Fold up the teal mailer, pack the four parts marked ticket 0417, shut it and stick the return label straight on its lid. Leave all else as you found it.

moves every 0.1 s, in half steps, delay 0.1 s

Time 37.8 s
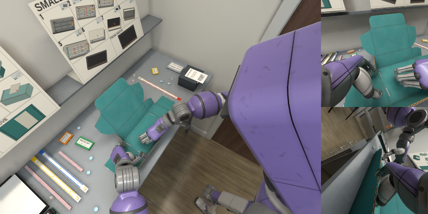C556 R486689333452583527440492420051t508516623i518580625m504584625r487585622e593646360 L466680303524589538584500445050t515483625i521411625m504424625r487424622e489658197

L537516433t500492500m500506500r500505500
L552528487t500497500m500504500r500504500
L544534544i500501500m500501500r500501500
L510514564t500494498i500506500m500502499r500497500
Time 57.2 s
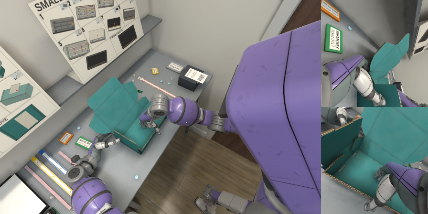C556 R490685339526595481421532552076t515500625i521593625m504589625r488584622e566660337 L451674326583498556550458424081t515501624i521405625m504405625r487405622e478650232

L517496501498490507500t500494501i500505501m500502500r500506500
L510498505493486506500t500492501i500507501m500501500r500501500
L507498504491484507500t500492501i500508501m500501500r500501500e499504452
L507498504491484507500r501502500
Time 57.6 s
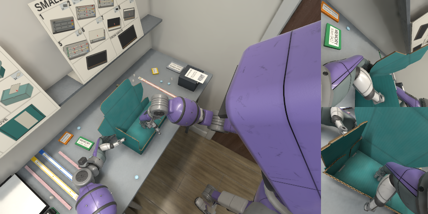C556 R490685339526595481421532552076t515500625i521593625m504589625r488584622e566660337 L454673326579503562558460429071t515496625i521410626m504408625r487407621e479653222

L506500507492484509500t500495500r501502500
L507502509493484510500m500502500
L507502510493484512500t501494500i500502500
L509502510494486514500t501492500i500503500m500502500r500502500
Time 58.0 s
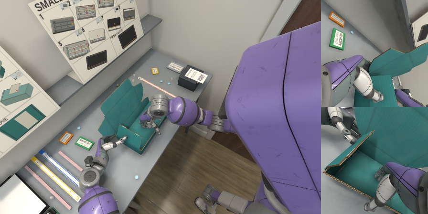C556 R490685339526595481421532552076t515500625i521593625m504589625r488584622e566660337 L455673327570513570568461438067t514494625i521413626m504410625r488408621e478652215

L509504508497486518500t501491500i500504500m500503500
L507506509498486521500t500490500i500505500m500504500r500502500
L507508509498486523500t500489499i500506499m500504500r500502500
L507508509499488525500t499488499i499507499m500505500r500503500
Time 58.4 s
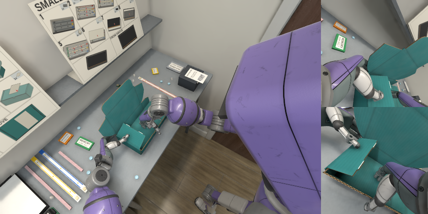C556 R490685339526595481421532552076t515500625i521593625m504589625r488584622e566660337 L456674328561523576579469446059t516488625i521416626m504413625r488410621e477650210

L504510507501490525500t499486498i499509499m500506500
L504510505503490526500t499486498i500510499m500508499r500503500
L507512504503492526500t499486497i500511499m500508499r500503500
L505510503504494522500t498486497i500511499m500508499r500503500
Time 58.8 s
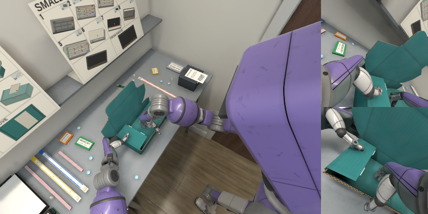C556 R490685339526595481421532552076t515500625i521593625m504589625r488584622e566660337 L457675329550532580586485452039t519476624i521424625m504420625r488413621e478651208

L501508504i500509499m500506500r500503500
Lt497497500i500507499m500505500e502502501
Lt496503501i500505500m500503500
L501506502498500501500t496506502i500503500m500502500
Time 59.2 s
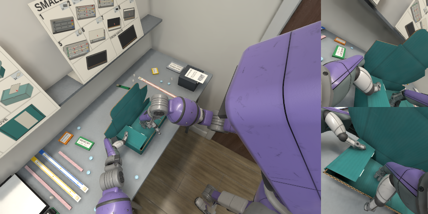C556 R490685339526595481421532552075t515501625i521592625m504589625r488584622e566660337 L458676329546533582588492453026t520468622i521428625m504426625r488416621e480652208

Lt496507501i500501500m500501500
Lt496508502
R513508496 Lt496508501i500501500m501500500
R517474495 Lt496507501i500501500
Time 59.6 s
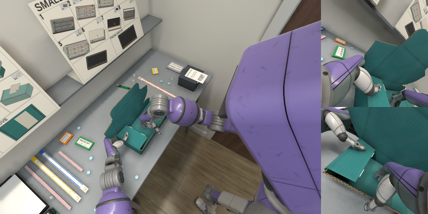C556 R490685339526595481421532552075t515501625i521593625m504589625r488584622e566660337 L458676329546534582588492454030t519472623i521428625m504426625r488416621e480652208

R518440499501496498500e493480521 Lt497509500i500494500m500496500
R521416509510490514500t500498500i500505500m500506500r500511500
R534420517515484525500t500496500i500507500m500507500r500513500
R545428527516484529500 Lt496505500i500497500r500505500
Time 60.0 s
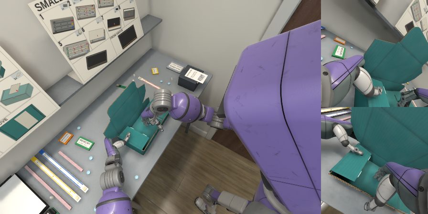C556 R494672340522597487417526550077t515500625i521592626m504592625r488589622e569658343 L458676330546534582588492453043t518481624i521423625m504422625r488416621e480652208

R554446535514484527500m500503500 L500504500496494499500t495508500i500495500m500496500r500501500
R564460542515484529500 L499504496489486499500t495510500m500495500
R571476546516484529500 L496506493485478498500t494509500i500496500r499497500
R574482547517484530500 L491504492483474499500t494511500i500495500m500494500r500495500
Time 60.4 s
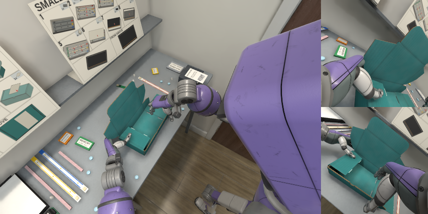C556 R506661348501600500409501541084t515497625i521596626m504596625r488597622e589659348 L457676329541537583591489460055t517489624i521418625m504418625r488418621e485659209

R556488536513488523500 L491506492482472497500
R528494517507494510500 L491506492482472497500t495511499i500493500m500493500r500493500
L493506491480474497500t495508499
L496504493477478498500
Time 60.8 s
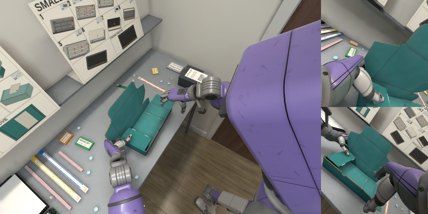C556 R515659355488599508407486534084t515497625i521596626m504596625r488597622e603659349 L455677327526547584597483480072t515500624i521412625m504412625r488411621e492665213

L500502494477482498500
L504500493475482499500t496500500
L502500493475480499500t496501500i500497500m500497500r500497500e494496531
L500500494475480499500t496499500
